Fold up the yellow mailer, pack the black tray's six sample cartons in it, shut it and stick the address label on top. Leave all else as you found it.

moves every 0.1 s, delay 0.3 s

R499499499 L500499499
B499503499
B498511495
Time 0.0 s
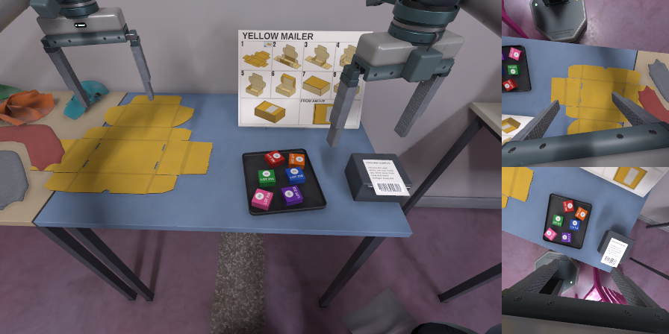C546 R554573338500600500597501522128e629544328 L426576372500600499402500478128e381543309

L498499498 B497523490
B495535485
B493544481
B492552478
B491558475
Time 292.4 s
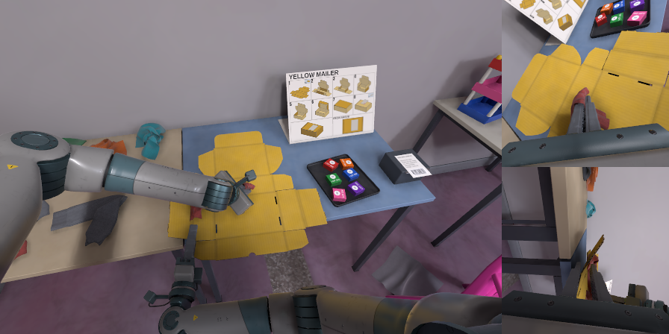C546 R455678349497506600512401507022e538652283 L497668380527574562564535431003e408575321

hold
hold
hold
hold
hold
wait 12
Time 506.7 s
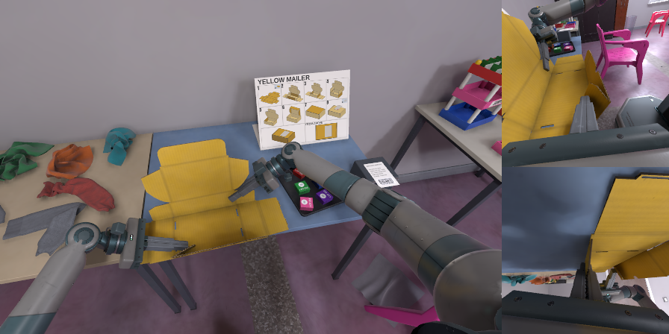C546 R481675377419552471523483404002e582622327 L452678334583553519523500403000e384642237

hold
L497497506
L493493514500499500500
L485488527500498500500
L479485534500498500500
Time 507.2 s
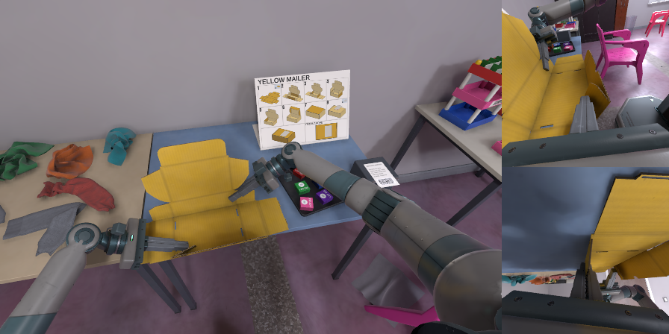C546 R481675377419552471523483404002e582622327 L452678334583553519523500403000e384642237

L471485530500498500500
L463489519
L450494508
L438496502
L435496499
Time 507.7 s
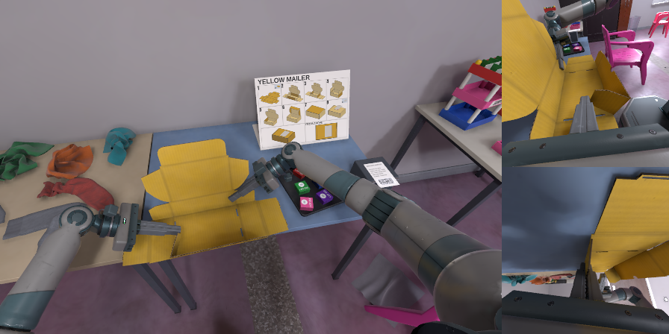C546 R481675377419552471523483404002e582622327 L443673345582553521525500403000e382639245

L438497500
L452499509
L467502519
L481504528
L488505533
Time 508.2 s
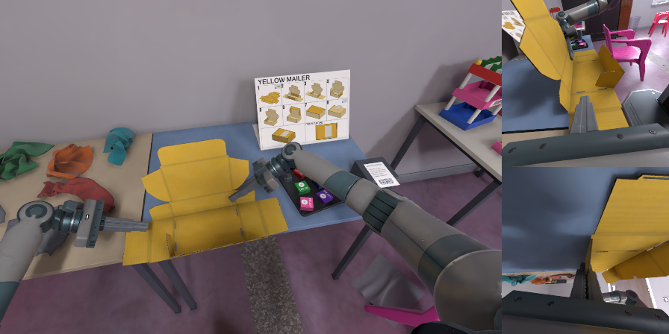C546 R482675377419552472523483404002e582622327 L417671347582552521525500403000e374632247

L490506535
L492506536
L495505532
L501505526
L509504518
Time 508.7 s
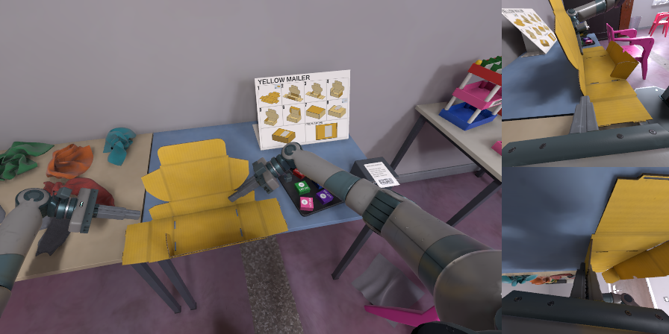C546 R481675377419552472522483404002e582622327 L408674359583552521525500403000e375627262

L517504511
L522505506
L524505505
L523505504
L520504504
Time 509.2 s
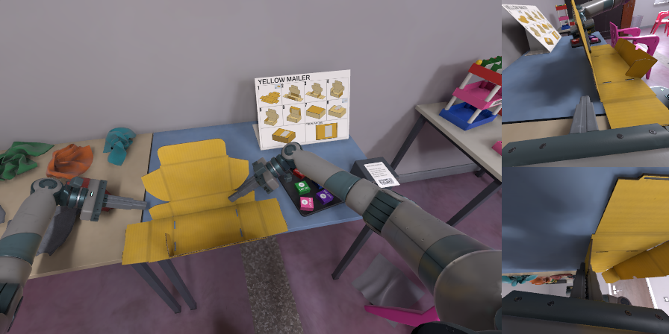C546 R481675377419552472522483404002e583622327 L412676369583552521525500403000e382624275

L513503502
hold
hold
hold
hold
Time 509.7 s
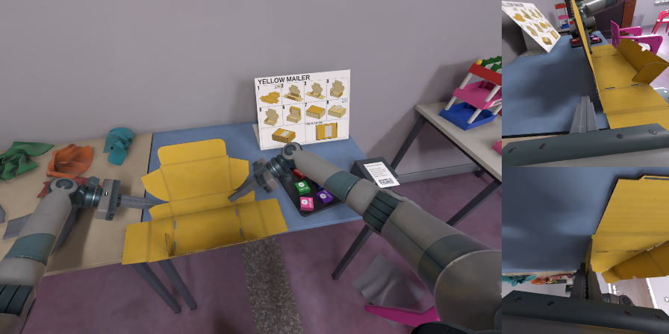C546 R481675377419552472522483404002e583622327 L419678371582553521525500403000e385626275

hold
hold
L501498500
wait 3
L504503493500501500500
L508506486500502500500
L511504474
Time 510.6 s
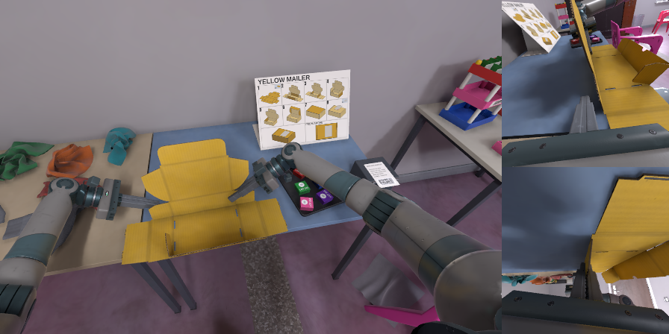C546 R481675377419552472522483404002e583622327 L420678371582553521525500403000e385626275

L512498466
L516493463
L524492466
L534492476
L541494487500501499500
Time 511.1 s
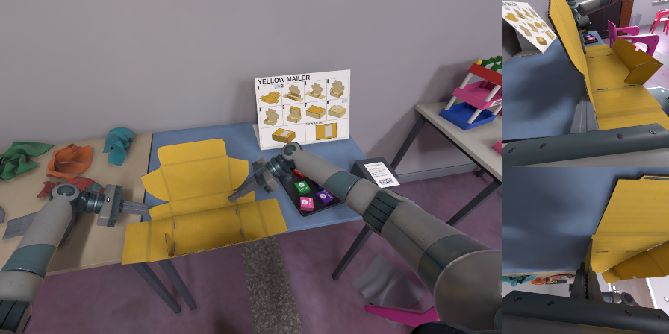C546 R481675376419552472522483404002e583622327 L423679364582553520524500403000e383630267

L543497501
L540501512
L531503519
L520503520
L509502514
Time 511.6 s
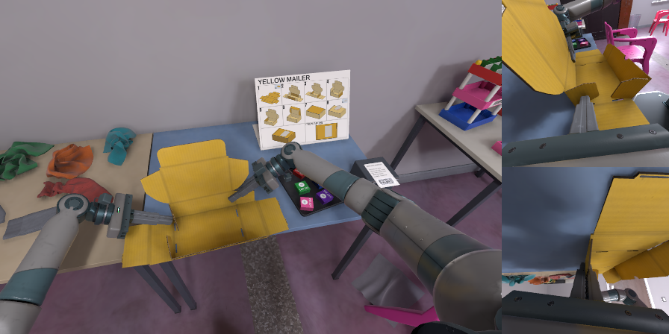C546 R481675376420552471523483404002e582622327 L439677356582553520524500403000e387637258

L504499505
L500496493
R500506497501500500500 L499492483
L497488473
L496485467
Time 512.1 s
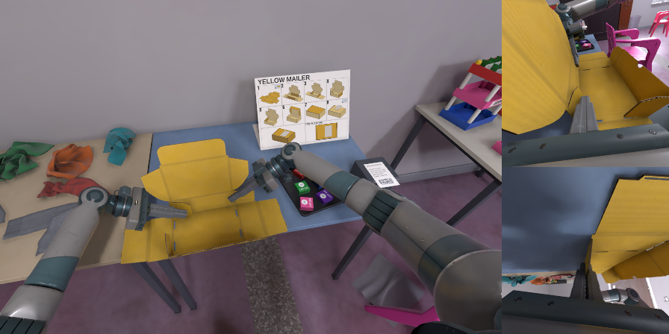C546 R481675376419552472522482404002e582622327 L446678362583552519523500403000e390637263

L497485468
L499487473
L500491483
hold
hold
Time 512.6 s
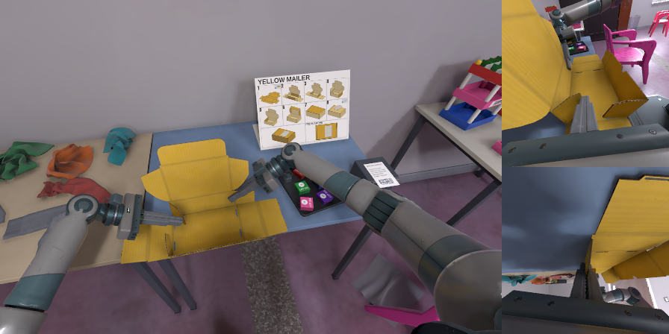C546 R481675377419552472522483404002e583622327 L444672350582553520524500403000e384639250

hold
hold
hold
hold
hold
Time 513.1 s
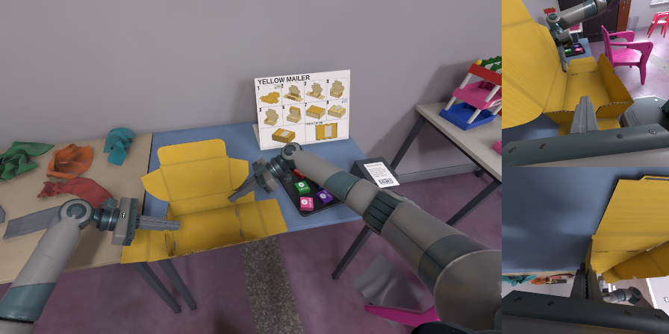C546 R481675377419552472522483404002e582622327 L444671347583553520523500403000e383639249

R501506494 L501500497
R501506491 L502500495500501500500
R503506487500501500500 L502500491
R504506484 L502499489500502500500
R505506484500502499500 L502499489
R504507486 L502499492
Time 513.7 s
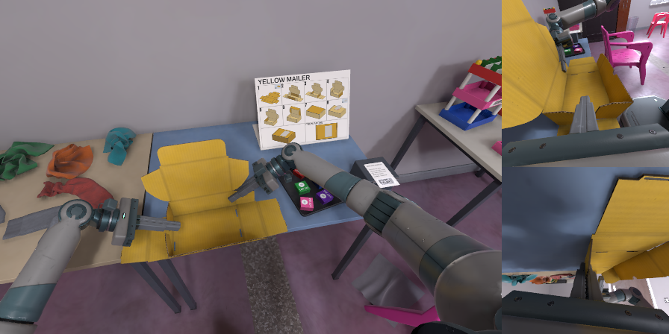C546 R481675376419552472522483404002e584622326 L445671346583552519523500403000e383639248

R503507490 L502499495
hold
hold
hold
L498490498500501501500
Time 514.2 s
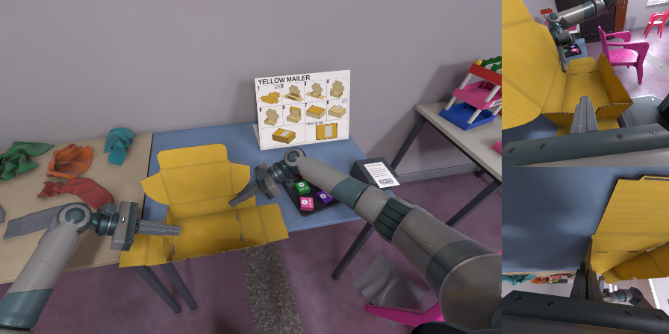C546 R482675372418552475520484403002e589624323 L446671343583552518521500402000e383639246

L495479497500501502500
L488465495499501506500
L483458491499501510500
L481463488503505512500
L482477485509511511500
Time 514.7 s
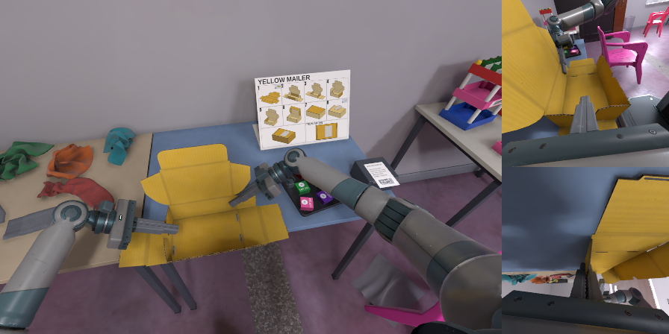C546 R482675372418552475520484403002e589624323 L444667342582554517521500402000e381638246

L482490482517520510500
L481499478524528510540
L479504476529534510540
L477506474532537510540
L476507474533537511540
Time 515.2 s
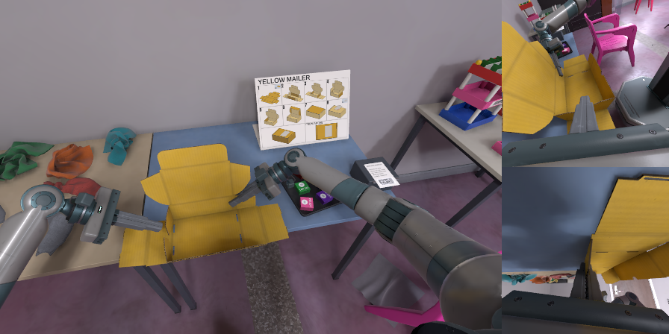C546 R482675372418552475520484403002e589624323 L435655335574566513499520402006e369629245

L475506474533538511540
L475506474533538511540
L476506474533538511540
L477507474533538511513
L477507473533537511500
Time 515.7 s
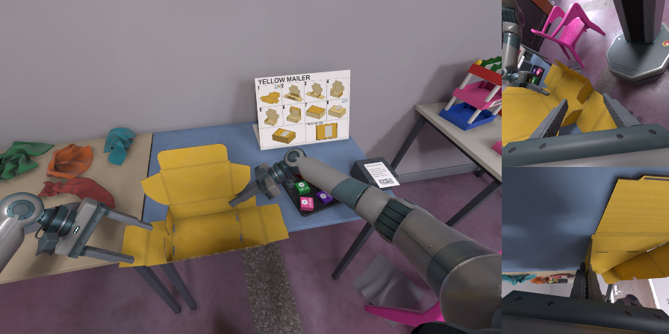C546 R482675372418552475520484403002e589624323 L426658325568573507449555434101e364624238

L479508476531535510500
L481510480527530509500
L487521489520523507500
L492533497513515505500
L498543504e515520500
